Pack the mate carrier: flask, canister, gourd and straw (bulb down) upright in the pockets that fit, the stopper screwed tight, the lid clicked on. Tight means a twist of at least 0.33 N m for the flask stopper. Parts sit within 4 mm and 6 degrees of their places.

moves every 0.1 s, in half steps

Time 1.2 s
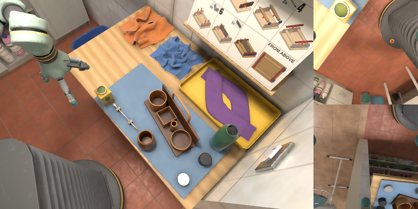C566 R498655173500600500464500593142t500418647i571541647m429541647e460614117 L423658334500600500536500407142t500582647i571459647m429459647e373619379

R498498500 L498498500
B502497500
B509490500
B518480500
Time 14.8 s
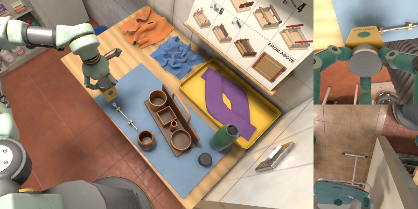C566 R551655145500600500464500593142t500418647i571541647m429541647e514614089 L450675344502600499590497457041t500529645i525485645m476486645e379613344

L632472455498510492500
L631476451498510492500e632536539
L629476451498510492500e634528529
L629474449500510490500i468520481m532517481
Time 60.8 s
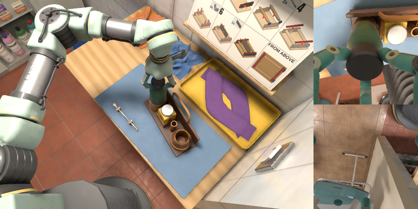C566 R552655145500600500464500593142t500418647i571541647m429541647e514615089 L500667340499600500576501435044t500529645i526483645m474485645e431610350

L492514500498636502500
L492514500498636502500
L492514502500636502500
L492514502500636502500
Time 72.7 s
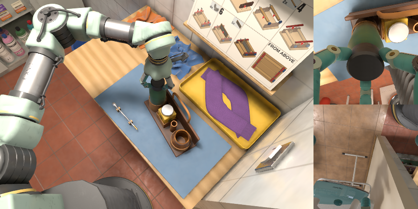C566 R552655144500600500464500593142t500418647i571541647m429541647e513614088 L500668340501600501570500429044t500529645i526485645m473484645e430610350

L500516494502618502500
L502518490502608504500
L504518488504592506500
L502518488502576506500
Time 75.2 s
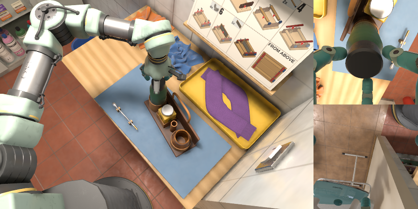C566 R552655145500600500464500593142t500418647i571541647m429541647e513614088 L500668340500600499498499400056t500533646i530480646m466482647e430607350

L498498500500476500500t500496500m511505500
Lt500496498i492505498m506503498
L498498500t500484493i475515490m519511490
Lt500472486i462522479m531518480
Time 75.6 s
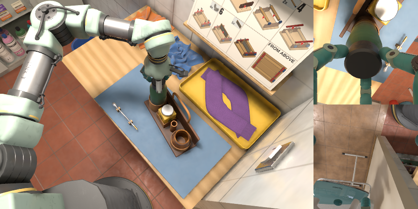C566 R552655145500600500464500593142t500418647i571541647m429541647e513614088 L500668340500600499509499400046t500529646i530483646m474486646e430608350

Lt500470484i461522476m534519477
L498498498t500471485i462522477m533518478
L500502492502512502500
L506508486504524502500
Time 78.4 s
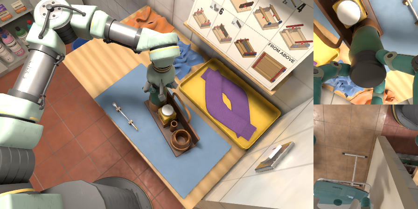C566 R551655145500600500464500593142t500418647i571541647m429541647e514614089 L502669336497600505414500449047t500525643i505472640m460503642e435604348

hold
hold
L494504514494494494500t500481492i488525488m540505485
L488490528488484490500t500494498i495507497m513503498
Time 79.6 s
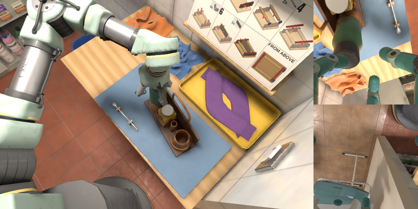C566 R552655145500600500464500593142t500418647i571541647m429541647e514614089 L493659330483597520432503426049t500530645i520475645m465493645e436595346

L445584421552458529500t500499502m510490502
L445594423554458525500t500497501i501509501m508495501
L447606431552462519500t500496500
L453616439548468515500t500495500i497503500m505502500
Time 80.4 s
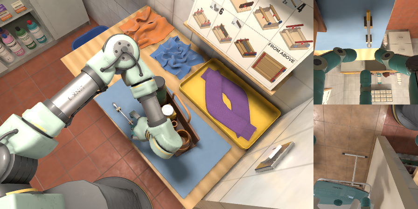C566 R552655145500600500464500593142t500418647i571541647m429541647e513614089 L478698312453572552457533416030t500522646i519489646m480488646e472616332

L490592494t500500501i500500501m501501500
L494564498502498500500t500503502i503499502
L498534500
Lt500502500
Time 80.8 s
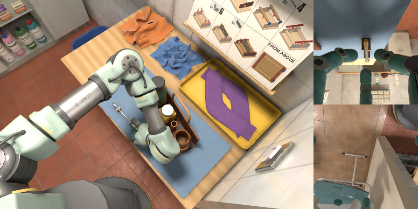C566 R552655145500600500464500593142t500418647i571541647m429541647e514615089 L478709311452570553458534416029t500523647i519489647m481489646e475628329

Li501499500
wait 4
L496498502
L496500502
hold
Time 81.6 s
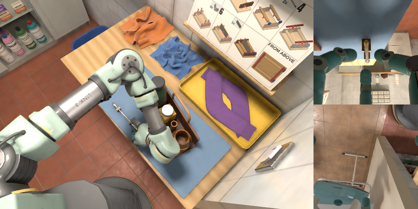C566 R552655145500600500464500593142t500418647i571541647m429541647e514615089 L478709311452571553458534416030t500523646i520488647m480489646e475628330

L498500502
hold
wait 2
L492510506500498498500
L486524510500496496500
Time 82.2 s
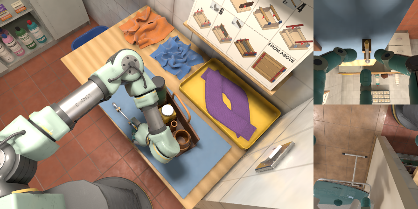C566 R552655145500600500464500593142t500418647i571541647m429541647e514615089 L478709311452571553458534416030t500523646i520488647m480489646e474628330

L480536514
L482538514500496498500t500497500i497502500m503502500
L486528512t500496500i496502500m504502500
Lt500496500i496502500m504502500
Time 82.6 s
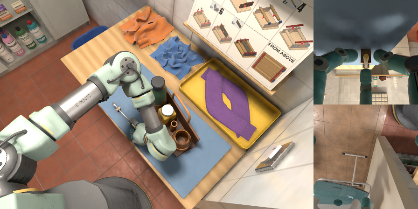C566 R552655145500600500464500593142t500418647i571541647m429541647e514615089 L475715313452571551460535415027t500521646i519489647m481489647e472633331

Lt500496500i496502500m504502500
Lt500496500i496503500m504502500
L498498500t500496500i496503500m504502500
Lt500496500i496503500m504503500
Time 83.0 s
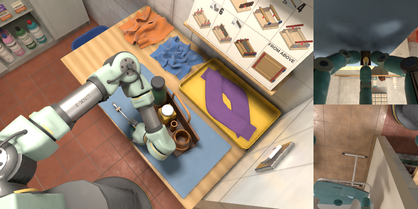C566 R552655145500600500464500593142t500418647i571541647m429541647e514615089 L475716314452571551461535415016t500516646i514492647m486492647e472633331

Lt500496500i495502500m504503500
Lt500496501i495502500m501500500
L496492502t500496500i495502500m500500499
L496480504i495503500
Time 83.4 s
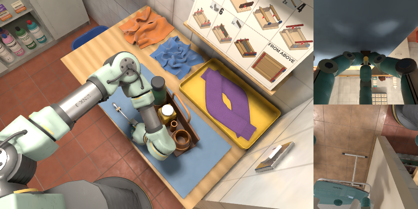C566 R552655145500600500464500593142t500418647i571541647m429541647e514615089 L475716314452571551461535415009t500512647i509494647m487493647e472633331

L492462508t500497498i496503497m506503497
L486444512t500496497i494505495m508505497
L478430518t500497498i497503496m506503498e474450524
L470422526m503502499e464444528
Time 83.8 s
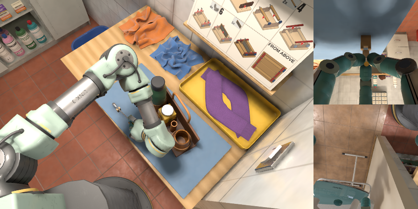C566 R552655145500600500464500593142t500418647i571541647m429541647e514615089 L473708316452571551461535415005t500511646i508495646m491495646e469626334

L464422534498500498500t500496498i496503498e448442537
L460426542494500494500i496504498m503502499
L457434546486500486500
L453442549476500476500
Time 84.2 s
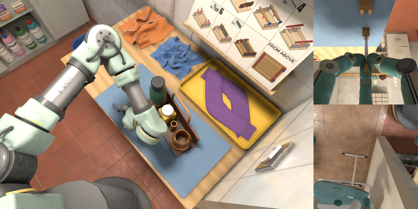C566 R552656145500600500464500593142t500418647i571541647m429541647e513614088 L468697321454574550461534414004t500510646i507495646m491495646e457616342

L451448549466500468500i497504498
L451454549462500464500
L451458549462500464500m504503498
L451460551462500464500
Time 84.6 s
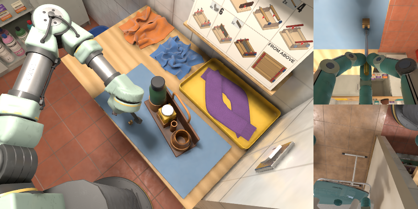C566 R552655145500600500464500593142t500418647i571541647m429541647e513614089 L460687330472591530467521408004t500510646i508496646m491495646e422611351

L449462553462500464500
L449460553464500464500
L454466544470500468500
L464472532476500476500
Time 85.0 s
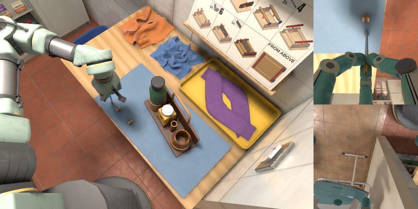C566 R552655145500600500464500593142t500418647i571541647m429541647e514614089 L452681339492599509470506405004t500510646i508497646m491495646e388619347

L478482520486500486500
hold
hold
hold
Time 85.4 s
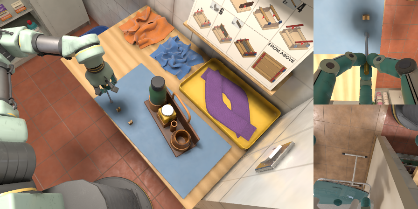C566 R552655145500600500464500593142t500418647i571541647m429541647e514614089 L449679341498600502470501405004t500510646i508497646m491495646e380623344

hold
hold
hold
hold
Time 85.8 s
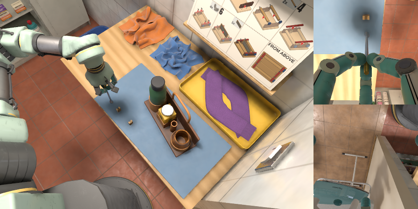C566 R552655145500600500464500593142t500418647i571541647m429541647e514614089 L449679341498600502470502405004t500510646i508497646m491495646e380623344

hold
L500496498
hold
hold
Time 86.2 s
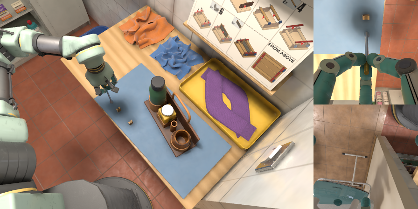C566 R552655145500600500464500593142t500418647i571541647m429541647e514614089 L450679341498600502470502405004t500510646i508497646m491495646e381622344

L498498498
hold
L498496498
L504486496500496500500
L514476492500490500500
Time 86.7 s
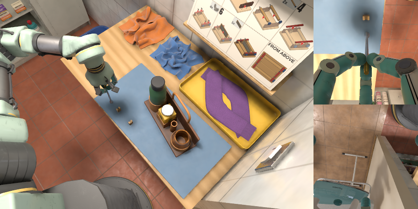C566 R552655145500600500464500593142t500418647i571541647m429541647e514614089 L450678341498600502471502404004t500510646i508497646m491495646e381622344

L538462482500480498500
L562454471500468498500
L588444461500454498500
L605440453500444496500
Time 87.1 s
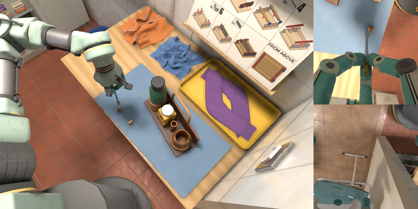C566 R552655145500600500464500593142t500418647i571541647m429541647e514614089 L461670336498600502491502400004t500510646i508497646m491495646e391616348

L615440449500438496500
L617440445500436496500t501496498m504504496
L617442445500436496500t501495498i496503498m505505496
L617440445500436496500t501494498i495504497m506505496e632442493
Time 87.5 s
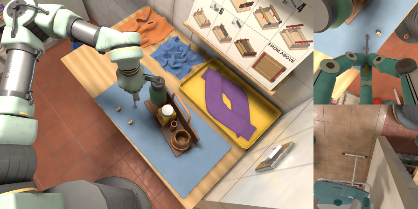C566 R552655145500600500464500593142t500418647i571541647m429541647e514614089 L482660326499600502529502404003t500510646i508497646m491496645e414605351

L617440447500436496500t501495498e630446483
L617442447498436494500t501495497e628452475
L617450447498436494500t501495497
L611464449498440496500
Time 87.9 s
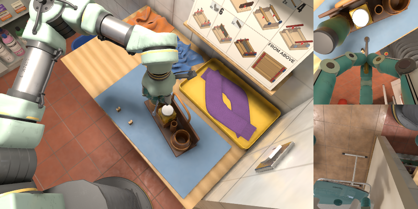C566 R552655145500600500464500593142t500418647i571541647m429541647e514614089 L503651317501600501563500422003t500510646i508497646m491496645e436596347

L596490457500448496500
L574514467500460498500
L544530482500476496500
L520532492500488498500
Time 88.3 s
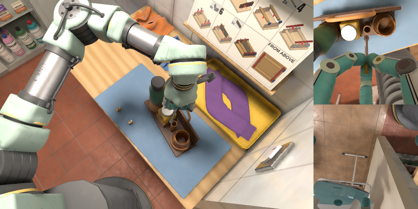C566 R552656145500600500464500593142t500418647i571541647m429541647e513614089 L516654311502600502579500439003t500510646i508497646m491496645e451596342

L502522500
hold
hold
L498498500
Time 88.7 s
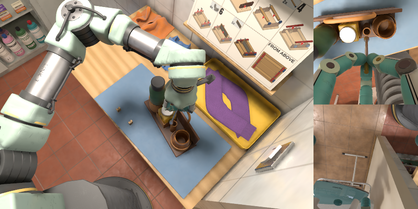C566 R552655145500600500464500593142t500418647i571541647m429541647e513614088 L516656311502600502580499439003t500510646i508497646m491496645e452598342

hold
L498500500500500498500
L496502500502500492500
L494506500506500486500
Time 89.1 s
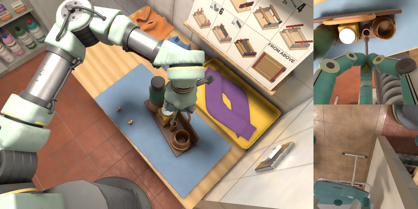C566 R552655145500600500464500593142t500418647i571541647m429541647e513614088 L517656311504600502580498439003t500510646i508497646m491496645e452598342

L494514498506500484500
L494522498504500488500
L496532500502500494500
L498540500
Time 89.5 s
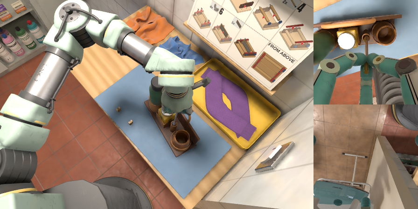C566 R552655145500600500464500593142t500418647i571541647m429541647e513614088 L516660311511599505579494439003t500510646i508497646m491496645e449601344

L498558500
L498572498498500502500
L496584500498500504500
L498582500498500504500
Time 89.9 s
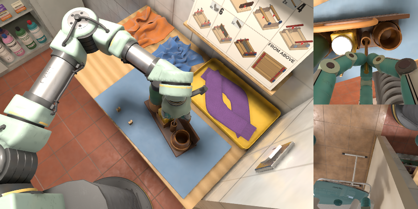C566 R552655145500600500464500593142t500418647i571541647m429541647e514614089 L516674311509599504579495439003t500510646i508497646m491496645e450608344

L498568500498500502500
L498546500
L496524500
hold
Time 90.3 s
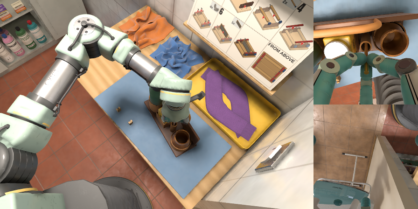C566 R552655145500600500464500593142t500418647i571541647m429541647e513614088 L516682311509600503579495439003t500510645i508497646m491496645e451613344

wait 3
Lt501496499i496502498m504502498
Lt500499499i499501499m501501499
Lt500501500i501499500m499500500
Lm499499500
hold
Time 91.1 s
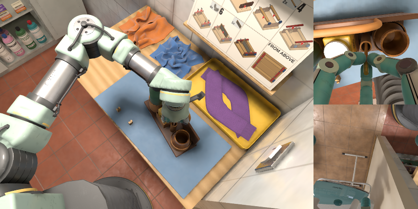C566 R552655145500600500464500593142t500418647i571541647m429541647e514614089 L516682311509600504579495439006t500511646i510496646m490495645e451613344

hold
Lt500502500i502499500m498499500
L498496502
hold
Lt500501500i502498500
Lt500502501i502497501m499499501
hold
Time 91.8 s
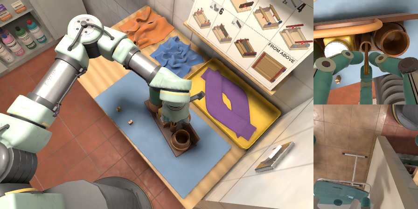C566 R552655145500600500464500593142t500418647i571541647m429541647e513614088 L516682311509600504579495439012t500514646i512494646m488494646e451613344

Lm499499501
L498496500t500505500i504497500m496497500
L498486500m496497500
L498474500
L498454500t500506500i505497500m495497500
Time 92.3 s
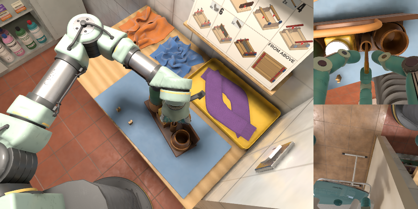C566 R552655145500600500464500593142t500418647i571541647m429541647e513614088 L516680311509600504579495439021t500519646i516491646m484491646e451612344

L496444500t500504500
L496444500t500505500i505497500m495497500
L498458498
L498474500
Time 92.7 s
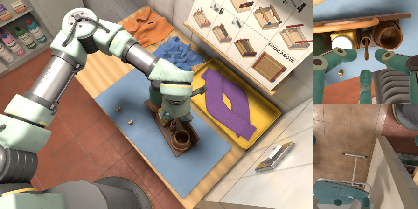C566 R552655145500600500464500593142t500418647i571541647m429541647e513614088 L516672311509600504579495439032t500524646i521488646m479488646e450608344

hold
hold
L498498500
hold
L496496498t500502500i502499500m499499500
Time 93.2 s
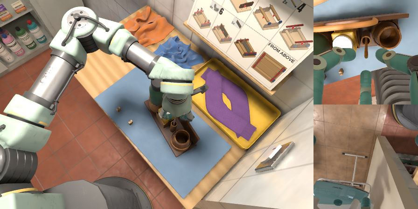C566 R552655145500600500464500593142t500418647i571541647m429541647e513614089 L516670311509600504579495439034t500525646i522488647m478488646e450607344

L492488494
L486474486t500504500i504498500m496498500
L470456468t500509500i508495500m492495500
L453442447t500504500i503498500m496498500
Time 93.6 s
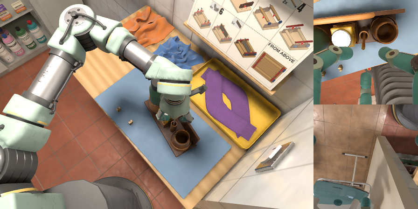C566 R552655145500600500464500593142t500418647i571541647m429541647e513614089 L514666308509600503579495439046t500531647i527485647m473485646e450605344

L435430425t500510500i509495500m491495500
L423426413t500504500i503498500m496498500
L423428411t500511500i510494500m490494500
L429438419t500503500i503498500m497498500
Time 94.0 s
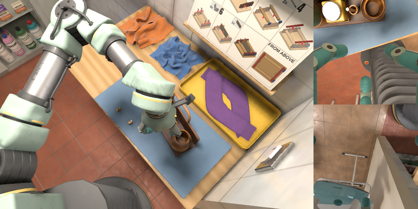C566 R552655145500600500464500593142t500418647i571541647m429541647e513614088 L501654293509599504579495439063t500540647i534480647m466480646e449599343

L447454439500500502500t500510500i509495500m491495500
L464468460t500515500i514492500m486492500
L480482480t500516500i515492500m486492500
Lt500511500m490494500
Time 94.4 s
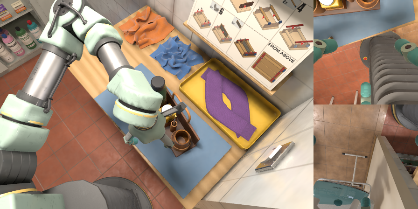C566 R552655145500600500464500593142t500418647i571541647m429541647e514614089 L495648286509600504580496440094t500555647i547473647m453473647e450594342

hold
hold
hold
hold
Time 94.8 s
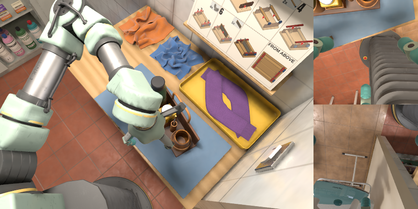C566 R552655145500600500464500593142t500418647i571541647m429541647e514614089 L495648286508600504579496439100t500558647i550471647m450471647e451594342

hold
hold
hold
hold
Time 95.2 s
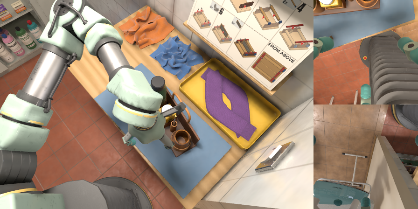C566 R552655145500600500464500593142t500418647i571541647m429541647e514614089 L495648286508600504579496439100t500558647i550471647m450471647e451594341

done
